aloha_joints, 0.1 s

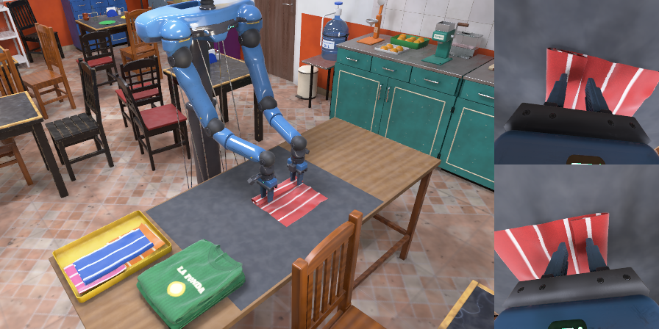R joints -11 24 62 0 -86 -79, 563 -122 838, -1 0 -100, -100 0 1, 36. L joints -15 27 56 0 -85 -75, 568 80 839, -2 0 -100, 100 0 -2, 36. Torso joints 775. Base. Camera 1590 -1091 1981, -64 53 -56, 66 75 -3
[-0.268, 0.478, 0.981, 0.008, -1.480, -1.304, 0.39, -0.190, 0.417, 1.077, 0.003, -1.507, -1.383, 0.39, 0.775, 0.000, 0.000, 0.000]

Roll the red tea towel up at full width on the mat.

[-0.271, 0.456, 1.052, 0.004, -1.517, -1.301, 0.39, -0.192, 0.395, 1.146, 0.002, -1.542, -1.381, 0.39, 0.775, 0.000, 0.000, 0.000]
